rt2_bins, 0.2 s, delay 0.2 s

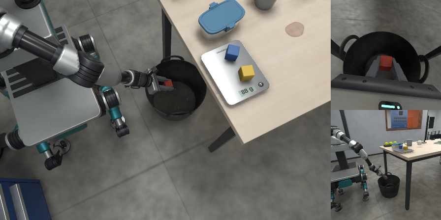R 197 553 303, 12 68 -72, 99 -17 0, 39. Camera 676 301 1520, -28 13 -95, 43 90 0

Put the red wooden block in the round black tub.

0 128 128 113 128 128 128 255
